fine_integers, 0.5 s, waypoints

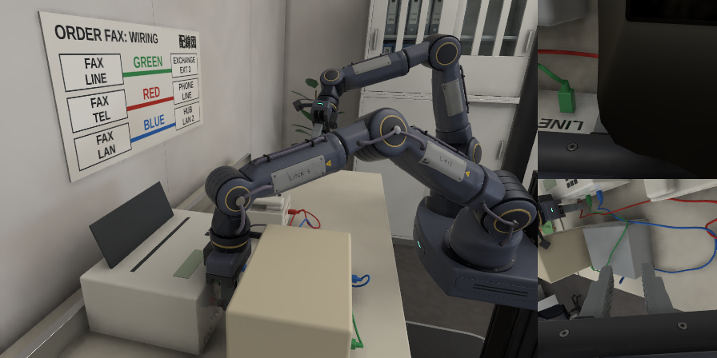R 488 102 247, 9 70 -71, -9 -70 -71, 28. L 574 517 52, 2 -1 -100, -2 100 -1, 13. Base. Camera 373 1021 492, 24 -91 -34, -97 -26 2
48774,10152,24678,-23505,1461,-602,2774,57449,51694,5225,-256,31244,-104,1274,0,0,0

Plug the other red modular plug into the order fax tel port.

48797,10118,24678,-23544,1517,-631,2774,57887,51604,5225,-284,31193,-62,0,-2,4,-1
